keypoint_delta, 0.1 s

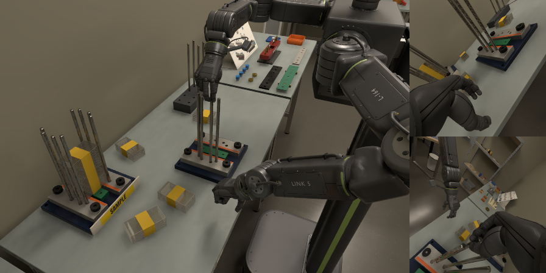R 24 394 698, 1 100 0, -39 0 -92, 1, tips 13 31 104, 20 43 105, 5 46 105, -8 35 49, -18 34 44. L 72 617 499, 0 100 0, 76 0 -65, 43, tips 13 -11 104, 20 -67 105, 5 -67 105, -8 -34 55, -18 -33 50. Base. Camera 691, 0 61 79, 100 -1 0

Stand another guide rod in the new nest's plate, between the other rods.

R500503499499501497502501505t501506498i499497499m500496498r500499500l500500500 L500500500497500503503500497t500500500m500500500l500500500 B500500500
